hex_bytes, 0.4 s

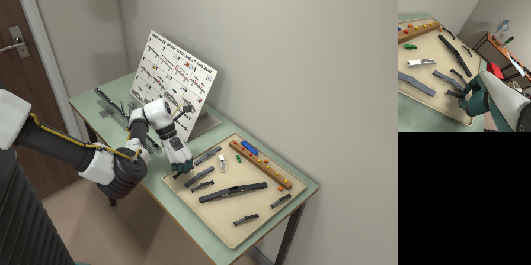R -56 871 749, 0 100 -1, 62 -1 -79, 0, tips 16 37 123, 17 55 124, 6 45 63, -10 41 57, -21 41 51. Base. Camera 916, 0 68 73, 100 0 0

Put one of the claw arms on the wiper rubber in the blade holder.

A2255C51D802808473FFF8008008008008008008008008008058167F7800800800800800800
